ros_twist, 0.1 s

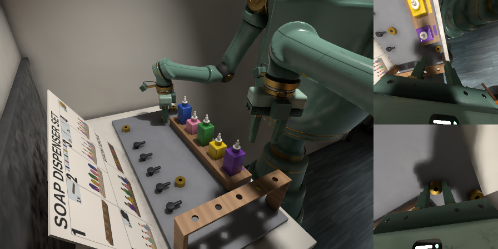R 380 -345 26, 0 0 -100, -34 -94 0, 29. L 314 104 200, 1 0 -100, -88 48 -1, 45. Base. Camera 687 368 493, -42 -73 -54, -88 48 4

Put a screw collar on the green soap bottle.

right_twist: {linear: {x: 0.000, y: 0.000, z: 0.000}, angular: {x: 0.00, y: 0.00, z: 0.00}}
right_gripper: {position: 0.000}
left_twist: {linear: {x: -0.012, y: 0.019, z: -0.012}, angular: {x: 0.00, y: -0.01, z: 0.63}}
left_gripper: {position: 0.045}
cmd_vel: {linear: {x: 0.000, y: 0.000}, angular: {z: 0.00}}
